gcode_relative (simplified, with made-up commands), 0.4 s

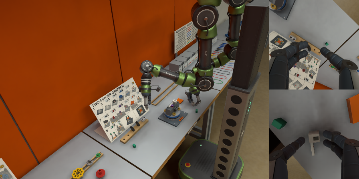R 209 -26 834, 0 0 -100, 94 -34 0, 40, tips 0 -29 146, 12 28 147, -12 28 146. L 304 439 1081, 0 0 -100, -50 87 0, 27, tips 0 23 146, 12 -21 147, -12 -22 146. Base. Camera -340 1220 1883, 57 -61 -56, -77 -63 -10

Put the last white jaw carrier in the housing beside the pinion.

T1 G91 G1 X0.1 Y-0.5 Z-2.0 A0.0 B0.0 C0.0 S39.9
T2 G91 G1 X0.0 Y0.0 Z0.0 A0.0 B0.0 C0.0 S27.3
